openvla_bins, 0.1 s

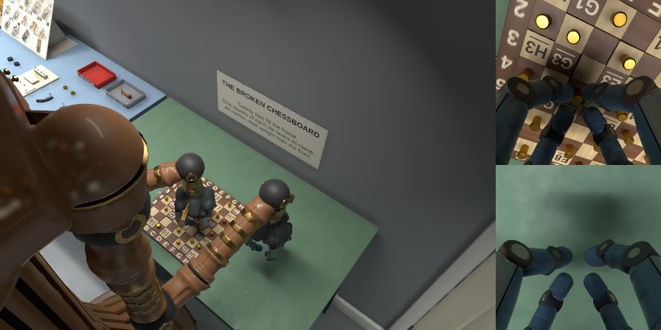R 61 258 1240, -3 64 77, 15 76 -63, 26, tips 0 -23 179, 23 0 179, 0 23 179, -23 0 179. L -173 186 1338, -3 64 77, -86 38 -34, 22, tips 0 21 178, 21 0 178, 0 -21 178, -21 1 178. Base. Camera 1202, 3 -64 -77

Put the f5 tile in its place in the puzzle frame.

128 128 128 128 128 128 34 128 128 128 128 128 128 128 128 128 128 128 128 122 121 127 128 125 124 34 128 128 128 128 128 128 128 128 128 128 128 128 128 128 128
